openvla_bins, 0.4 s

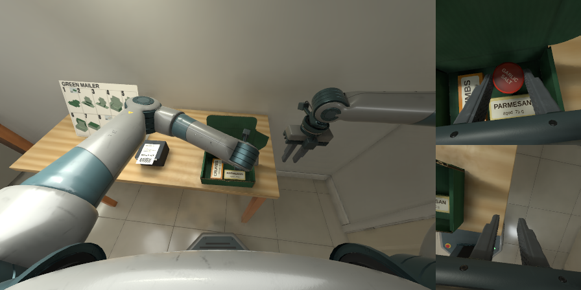R 289 55 584, 0 61 79, 100 6 -5, 32. L 85 68 675, 4 13 99, 100 6 -5, 54. Base. Head 0 52. Camera 1467, 0 -61 -79

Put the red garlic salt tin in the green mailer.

128 128 128 128 128 128 64 128 140 149 128 127 128 100 128 128 128 128 128
